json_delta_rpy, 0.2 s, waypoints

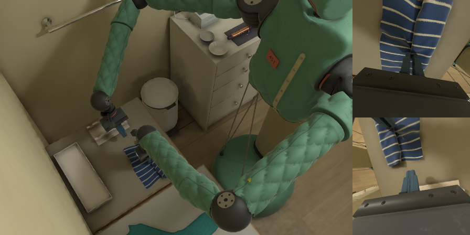R 686 -303 859, -16 41 -90, 98 1 -18, 0. L 643 -146 828, 0 1 -100, -100 0 0, 8. Base. Camera 908 455 2224, -29 -44 -85, -84 55 0

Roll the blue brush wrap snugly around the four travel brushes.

{"right": {"position": {"x": 0.1, "y": -0.1, "z": -0.2}, "grip": 0.04}, "left": {"position": {"x": 4.4, "y": 0.1, "z": -0.5}, "rotation": {"roll": 0.0, "pitch": -0.1, "yaw": 0.1}, "grip": 0.08}, "base": {"forward": 0.0, "left": 0.1, "turn_left": 0.0}}
